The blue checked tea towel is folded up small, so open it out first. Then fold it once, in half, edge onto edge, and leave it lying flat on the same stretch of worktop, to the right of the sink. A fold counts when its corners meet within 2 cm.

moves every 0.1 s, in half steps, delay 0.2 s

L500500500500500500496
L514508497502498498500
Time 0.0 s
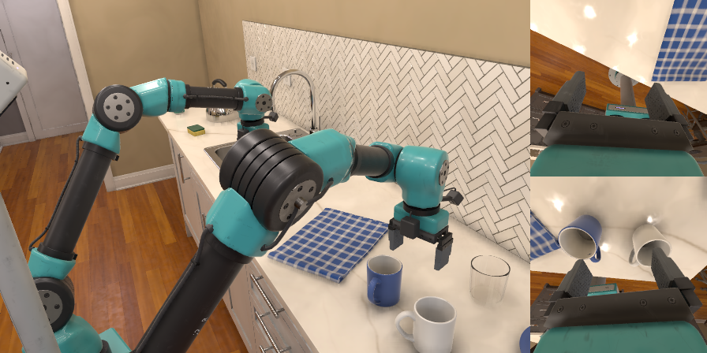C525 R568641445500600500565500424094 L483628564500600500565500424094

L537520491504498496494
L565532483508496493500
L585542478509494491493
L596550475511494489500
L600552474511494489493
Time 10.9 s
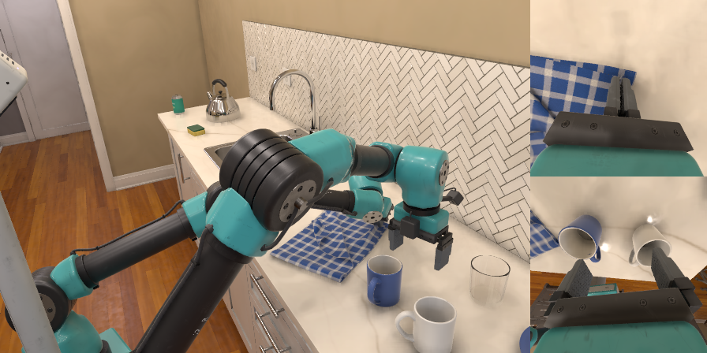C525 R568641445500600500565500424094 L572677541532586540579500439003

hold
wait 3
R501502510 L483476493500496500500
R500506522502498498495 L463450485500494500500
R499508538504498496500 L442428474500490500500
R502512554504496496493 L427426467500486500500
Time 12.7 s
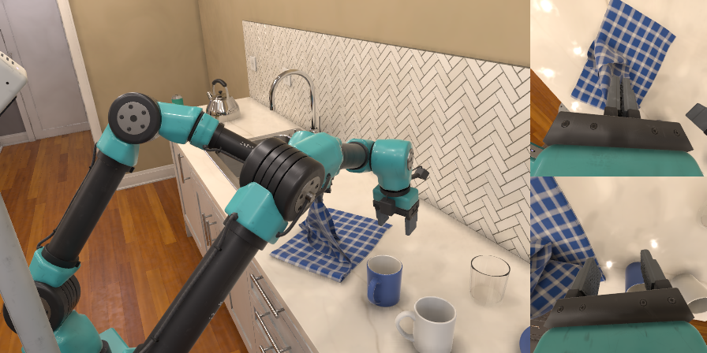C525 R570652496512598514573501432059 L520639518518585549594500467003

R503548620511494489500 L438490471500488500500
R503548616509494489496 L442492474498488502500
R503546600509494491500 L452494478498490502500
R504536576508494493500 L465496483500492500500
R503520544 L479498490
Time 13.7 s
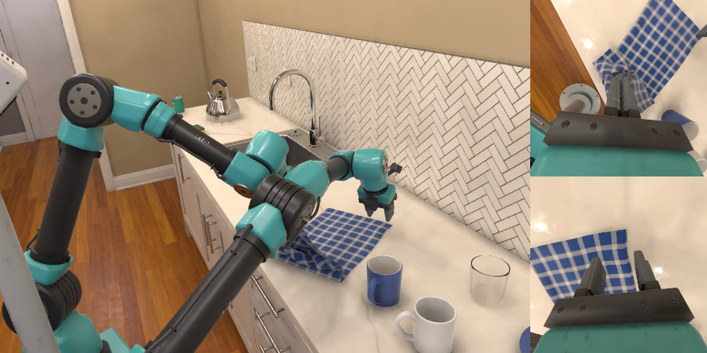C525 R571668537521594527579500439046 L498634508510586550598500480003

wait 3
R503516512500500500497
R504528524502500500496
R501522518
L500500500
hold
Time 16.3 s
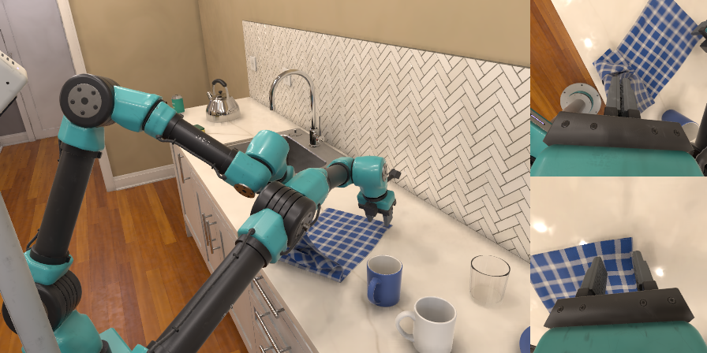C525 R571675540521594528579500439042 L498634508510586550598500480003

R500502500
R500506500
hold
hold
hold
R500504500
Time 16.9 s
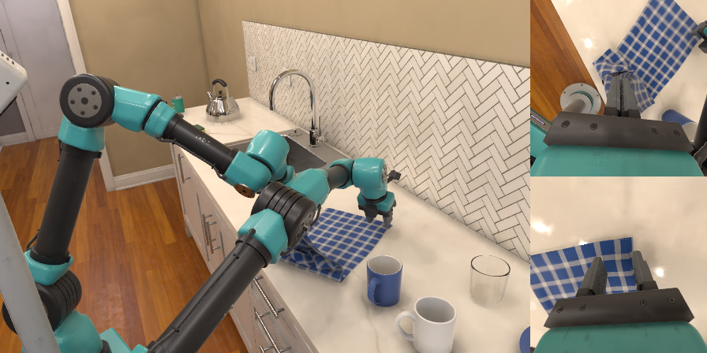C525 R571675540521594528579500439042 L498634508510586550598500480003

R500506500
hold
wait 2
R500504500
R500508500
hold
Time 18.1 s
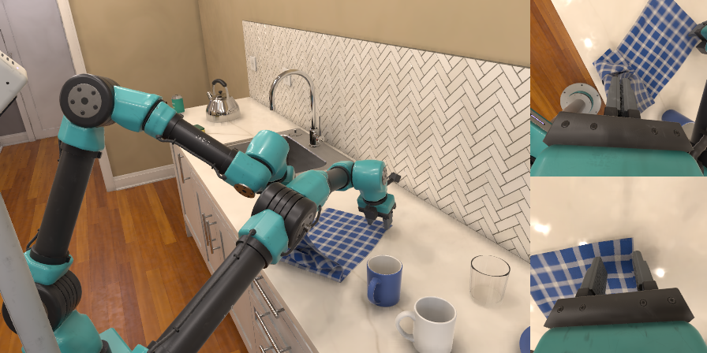C525 R571677540521594528579500439038 L498634508510586550598500480003

hold
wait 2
R500500500500500500507 L494504504488498501500
L489508511476496504500
R503500508500498500500 L485508513470496504500
R503500514 L485508513470496504500
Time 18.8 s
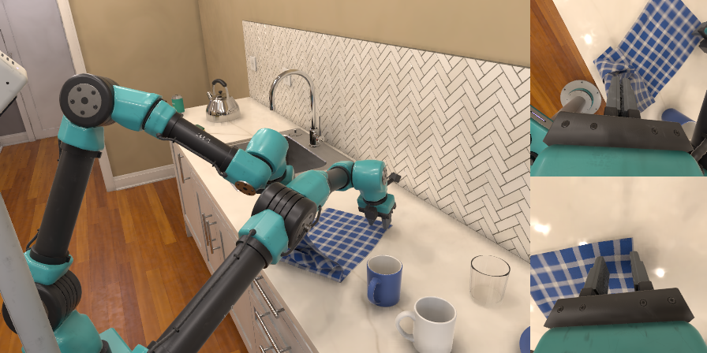C525 R571677540521594528579500439042 L497635509508590543598500482003

R501500516 L487506513470496506500
R503500516500500498500 L487506511470496506500
R503500514 L485508511470494504500
R501500510 L487506511472496504500
R500500506500498500500 L492504507482498503500
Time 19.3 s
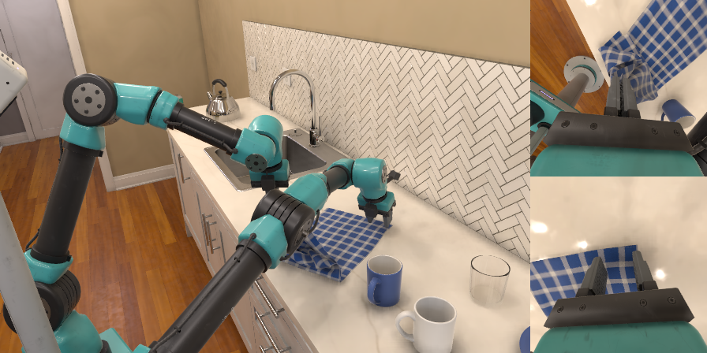C525 R572677544522594528579500439042 L493637512503599516599500486003

hold
hold
hold
hold
R500514500
R500526500
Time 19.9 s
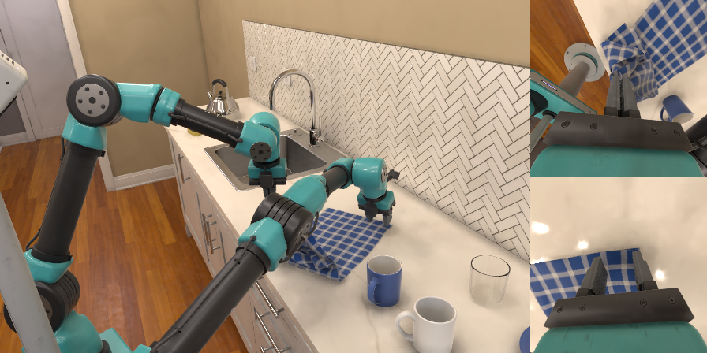C525 R572677544522594528580500440042 L492638513501600509599500487003

R500520500
R500510500
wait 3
R500506500
R500504500500500500492
hold
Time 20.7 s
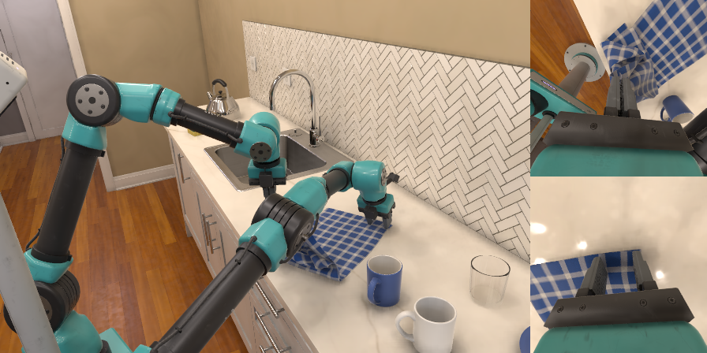C525 R572680544522593528580499440042 L492638513501600509599500487003

R500506500502500500490
R500504500502500502490
R500504500500500502490
R500506500500500500490
R500506500500500500491
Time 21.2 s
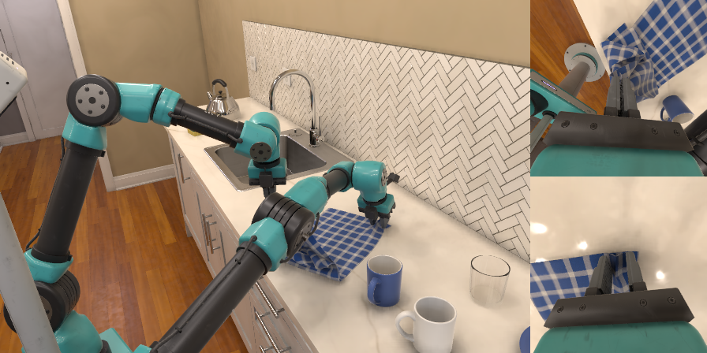C525 R572679544521593529580500440019 L492638513501600509599500487003

R500506500500502500492
R500504502500502500495
R500506500
hold
hold
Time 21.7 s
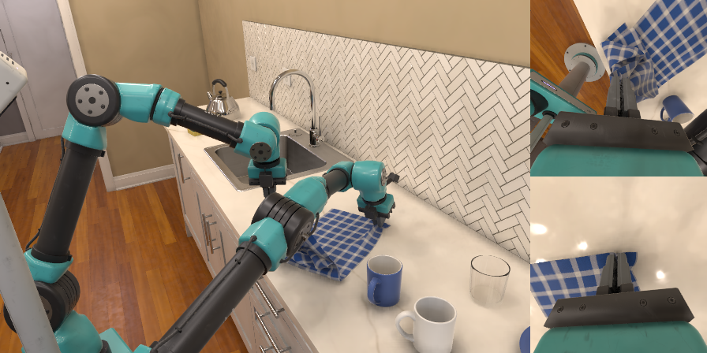C525 R572680544522593528580500439003 L492638513501600509599500487003

R500502500
R500498500
R502492500
R502484500
R500480500
R500486500
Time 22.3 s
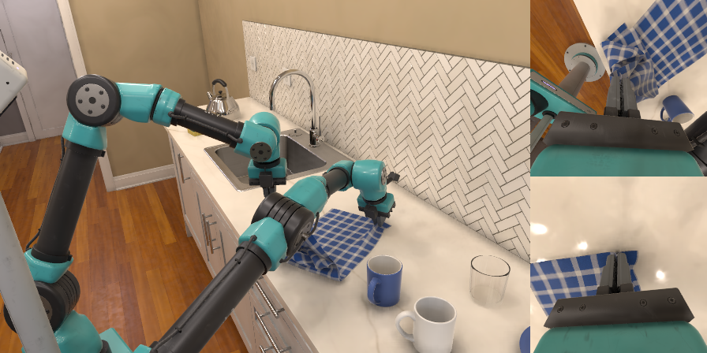C525 R572678544522593528580500439003 L492638513501600509599500487003

R500494500
hold
hold
R502472498502504502500 L503482518504498494500
R503438492504510504500 L507464540505496488500
R505408484508518505500 L511448561509492483500
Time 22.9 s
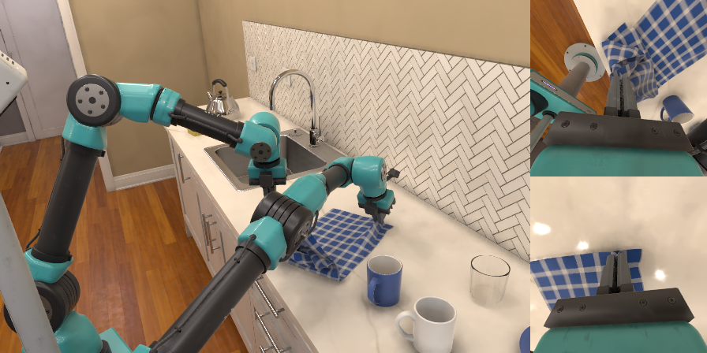C525 R572676544522593528579500439003 L493637513502600509599500487003

R508394475513524507500 L516438577512490479500
R510384469515532509500 L517428589514490473500
R511386465517538511500 L517428595516488471500
R511388459521544510500 L518428601516488471500
R515388455523548512500 L518426601516488471500
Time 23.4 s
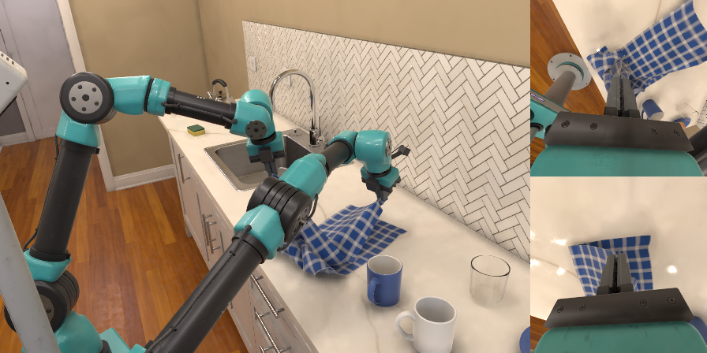C525 R574648538523591533563512423003 L496621533520596519598481494003

R515390455523548512500 L518428605518488469500
R515396455523548512500 L520432605518488469500
R515398453523550512500 L520434607518488469500
R517406453523550514500 L520438609520486468500
R517410453523550514500 L518442613520486466500
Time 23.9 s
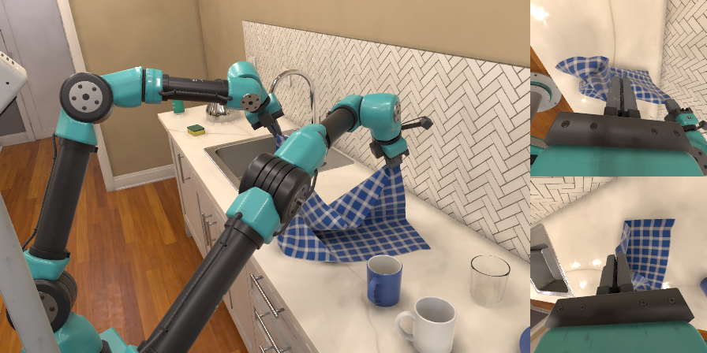C525 R578618526530586541521536409003 L502602561542583536589455500003

R516418451523550512500 L520446613519486464500
R516422451525552512500 L521450619519486464500
R516426449525552514500 L521452619519486464500
R516432451525552514500 L519458621519486464500
R516436449523552514500 L519462619521486464500
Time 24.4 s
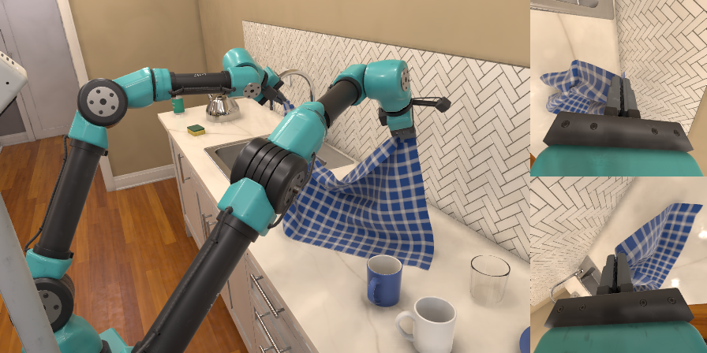C525 R582595513540581543473555421003 L508586593559559555571429501003

R516440451523552514500 L519466619521486464500
R517446453523548512500 L518468611519488464500
R513458461519540509500 L515476593516490471500
R510470471513530507500 L511482569512492479500
R503486488506514504500 L507490538507496487500
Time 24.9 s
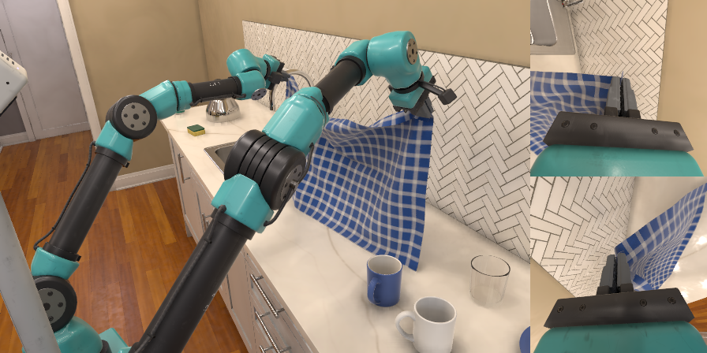C525 R587578499550578539435563457003 L512577624565529570545411495003

L503496514
hold
R500500500500500500500
hold
hold
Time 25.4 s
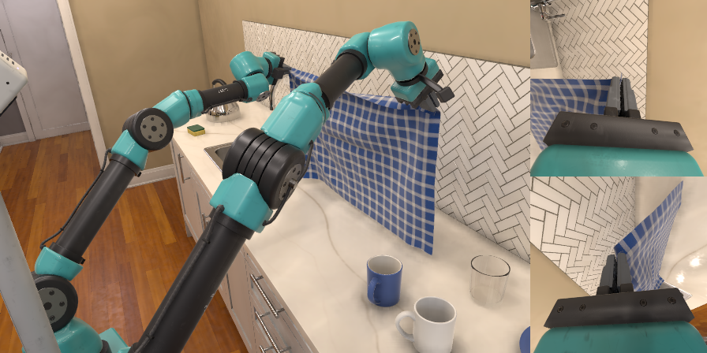C525 R587576497552577537430563466003 L513575631565521573539408492003

hold
hold
hold
hold
hold
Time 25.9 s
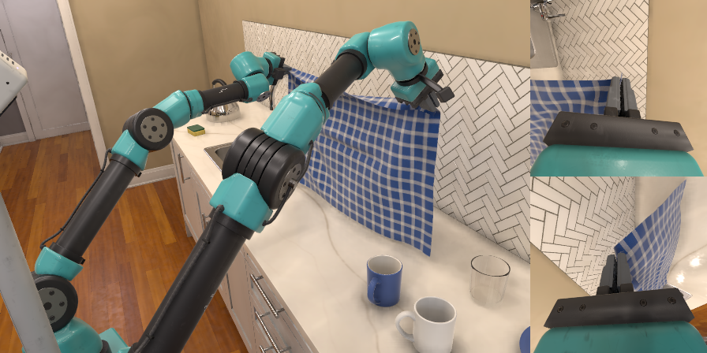C525 R587576496552577537430563466003 L513575630565521573539408492003

hold
hold
hold
hold
hold
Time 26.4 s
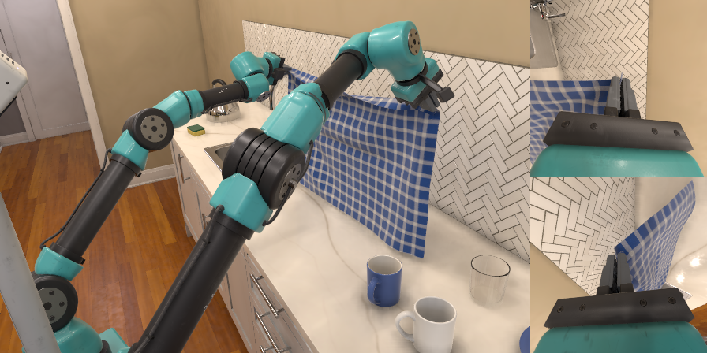C525 R587576496552577537430563466003 L513575630565521573539408492003

hold
hold
hold
hold
hold
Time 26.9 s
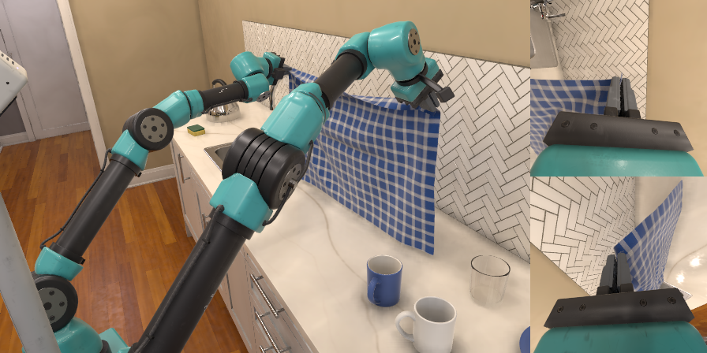C525 R587576496552577537430563466003 L513575630565521573539408492003

hold
hold
hold
hold
hold
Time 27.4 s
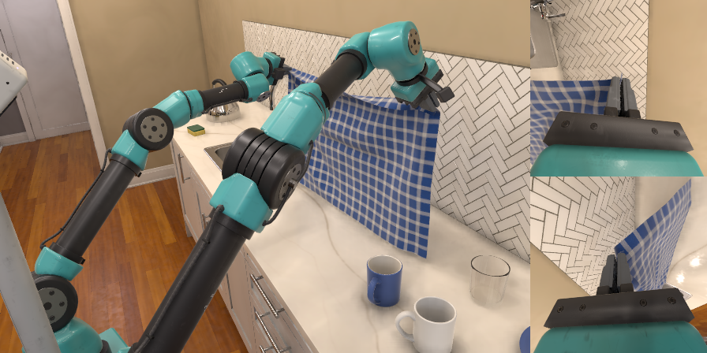C525 R587576496552577537430563466003 L513575630565521573539408492003

hold
hold
hold
hold
hold
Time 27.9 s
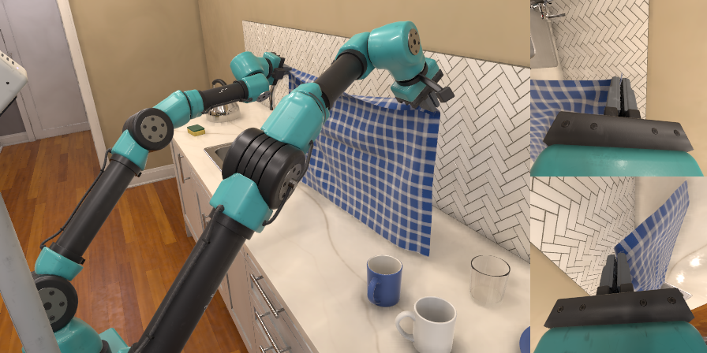C525 R587576496552577537430563466003 L513575630565521573539408492003

hold
hold
hold
hold
hold
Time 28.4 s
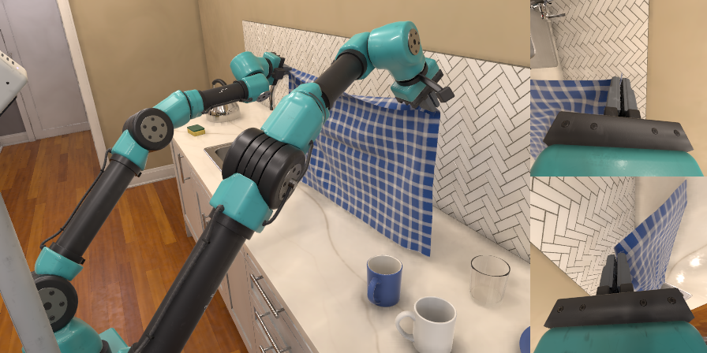C525 R587576496552577537430563466003 L513575630565521573539408492003

hold
hold
hold
R489526493492504507500 L488526497489498511500
R475556484483506511500 L475556490478498524500
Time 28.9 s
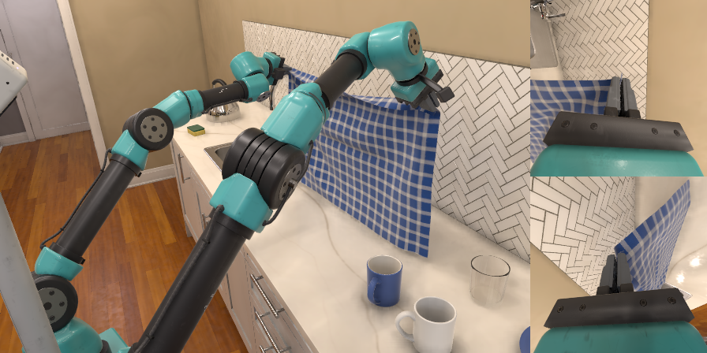C525 R587576496552577537430563466003 L513575630565521573539408492003

R460578475475506514500 L462580481470496532500
R448590470473506516500 L448596474467494537500
R437594465477504516500 L437598467471492538500
R431590461481504513500 L431594463479490536500
R427586461483504509500 L429590461482488533500
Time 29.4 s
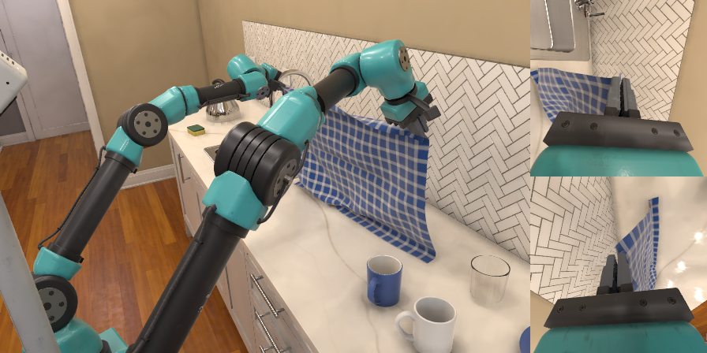C525 R577594491544588520422548460003 L504594626553552567560421513003

R425588462483502509500 L427590461482488533500
R427586461485502511500 L429588461484490533500
R427588461485502511500 L429588461484490531500
R427586461485502509500 L427586461486490531500
R427584459485502509500 L427586461486490531500
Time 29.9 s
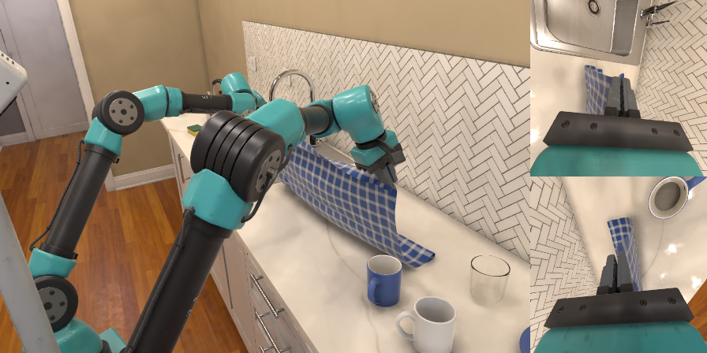C525 R557619480535593504417534456003 L484619615526575561579447530003

R423584458483502509500 L425586460486490529500
R423582458483502509500 L425584458488490527500
R421578460485502509500 L423580458490492525500
R419580458485502509500 L420580456490494525500
R418576456485502509500 L420576456492494523500
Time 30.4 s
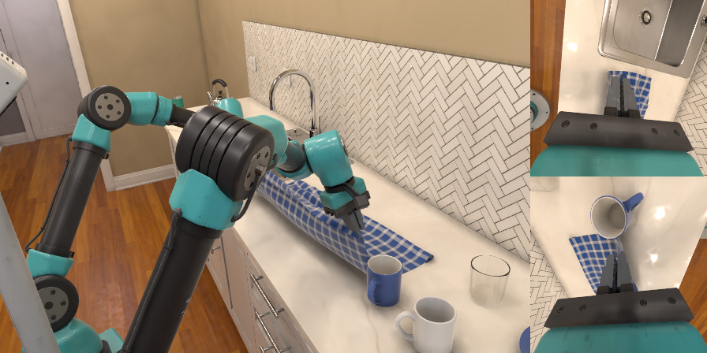C525 R536642468528595489414520453003 L463642604500585553587474542003

R418576456483502509500 L418576456492494521500
R419572458483500509500 L418574456493496519500
R419568458485500509500 L421568458495498516500
R431554463486502507500 L433556463495498512500
R446542470488502505500 L448544470497498508500
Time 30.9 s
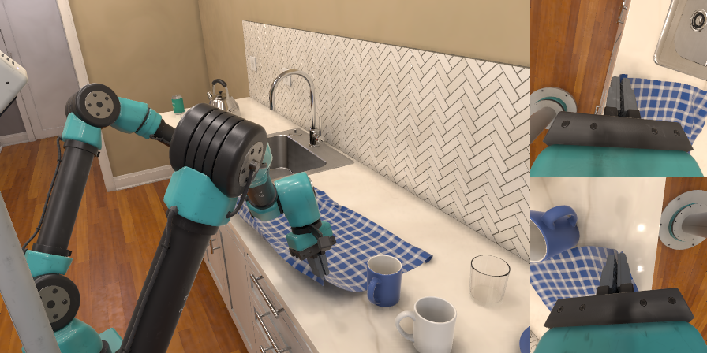C525 R514663456520595475413506452003 L441663592481586547588494547003

R471524484 L471524484498500504500
R490508495498500502500
R500500500
L500500500
hold
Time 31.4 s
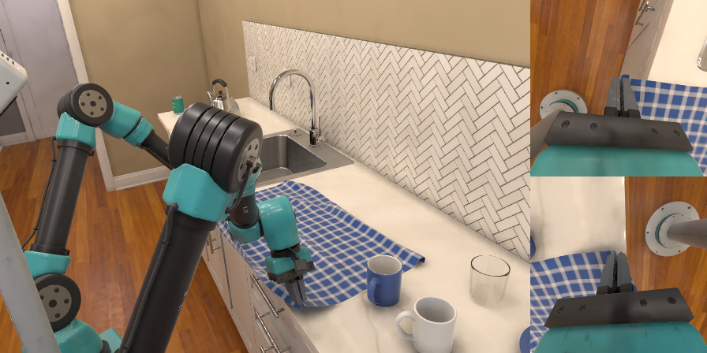C525 R504670451517593468412500452003 L431670587476586545588500547003

R500500500
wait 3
R477502488 L477504488500500502500
R452504476 L452504476
R440496470502500500500 L442494472
R438480473504502500500 L446480476500502498500
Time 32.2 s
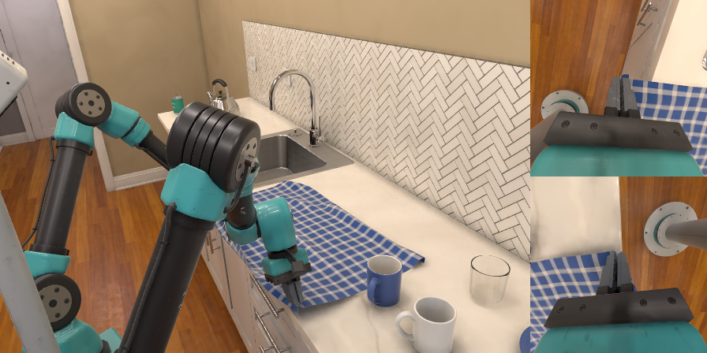C525 R499671449517593468412500452003 L426671584475586546588500547003

R449442488510504499500 L468442498502504494500
R462404507516506499500 L494404523504506494500
R471386514518508497500 L506384532503508492500
R473384516518508497500 L509382533503508492500
R475382516518506497500 L509380533505508492500
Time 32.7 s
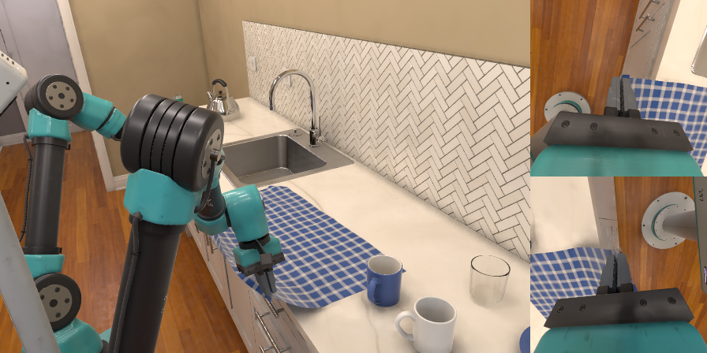C525 R487652447518596478410507456003 L420652586482586548590494543003

R479382516518506497500 L510380531505508492500
R483384515520506497500 L510380527505508490500
R491382515520504497500 L512382525505508490500
R499380512522502494500 L514380521505506490500
R505380512524500494500 L517378517505504488500
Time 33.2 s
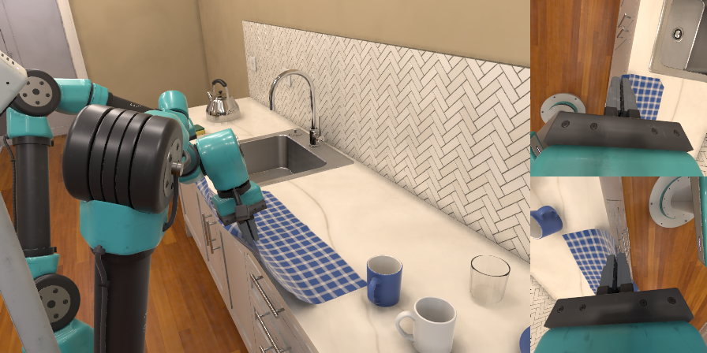C525 R481620451521598495409518463003 L422619594494585553592484536003

R511382509524500494500 L517380513507504487500
R519382511523500492500 L519382513507504487500
R527384510527498490500 L525382512507504483500
R533404514529498490500 L531402514505504484500
R539484515518498493500 L537484515503504490500
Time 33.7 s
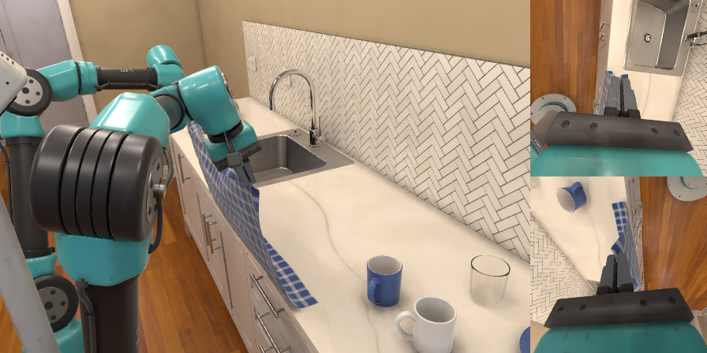C525 R485588454528594518411532469003 L428586598507582557590470531003

R550564520506500496500 L548568520502502494500
R568588529498502496500 L568592529500500498500
R587574534492502497500 L585576536498500500500
R601562541488502497500 L599562541496500500500
R603554540490502497500 L603554540
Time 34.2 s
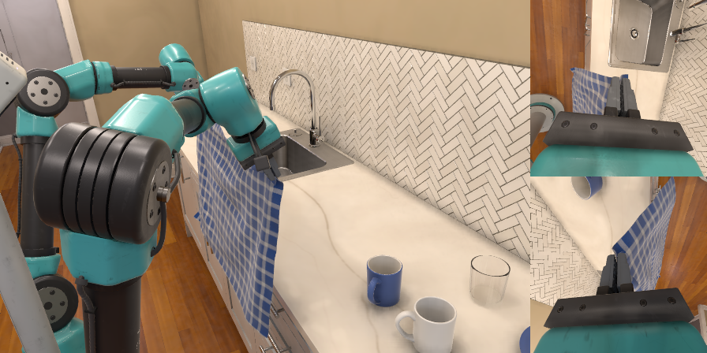C525 R501597461532592522412538470003 L444596604512581557589466530003

R605554542490502499500 L603554540496500500500
R603556540490502499500 L597556539
R601560541490502499500 L593560539498498500500
R599564539490500499500 L591562537498498502500
R597566539490500499500 L589566535496498502500
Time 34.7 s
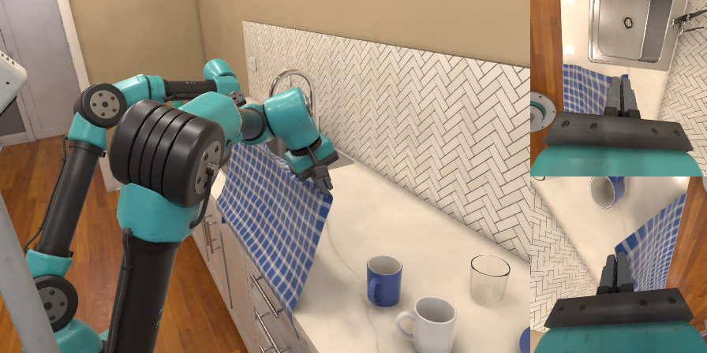C525 R529612472533594513412535468003 L471612615511583554589467532003

R595566537490500499500 L587566534498498502500
R581558532492500501500 L572558529498498502500
R562546523494500500500 L554542522
R533526512 L529522512
R510510503
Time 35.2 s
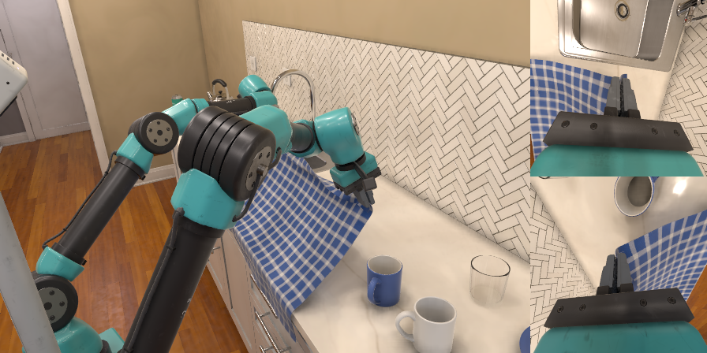C525 R551628480532595505412532465003 L492627623509585552589470534003

R502498500
hold
hold
hold
hold
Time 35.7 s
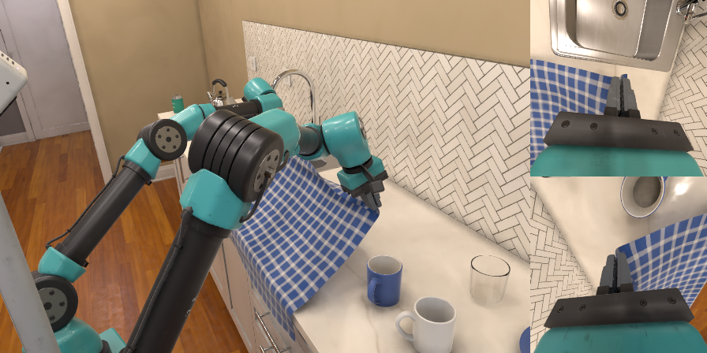C525 R553629481532595505412532465003 L493628623509585552589470534003

hold
hold
hold
hold
hold
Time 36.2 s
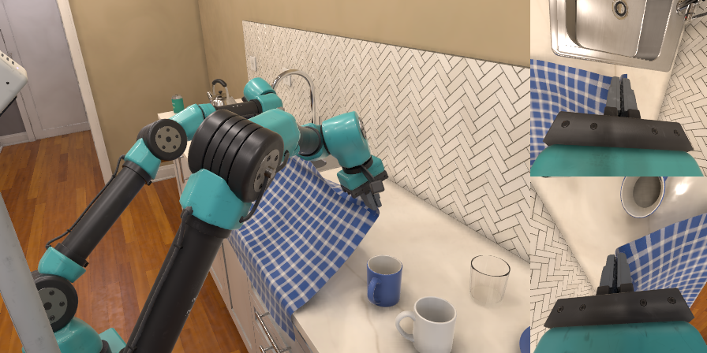C525 R553629481532594505412532465003 L493628623509585552589470534003

hold
hold
hold
hold
hold
